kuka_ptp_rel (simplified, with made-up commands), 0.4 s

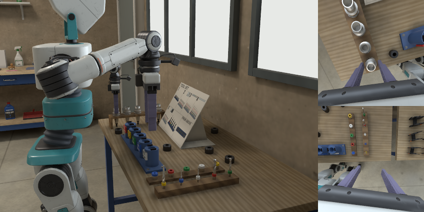R joints 113 85 -94 116 -79 106 -147, 349 -411 290, 0 0 -100, 0 -100 0, 80. L joints 82 110 -100 124 82 -75 15, 246 483 109, 0 0 -100, 0 -100 0, 54. Torso joints 397. Base. Camera 235 -1360 580, 14 96 -24, 99 -15 -1

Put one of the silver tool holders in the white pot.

L: GRIP(0.0)
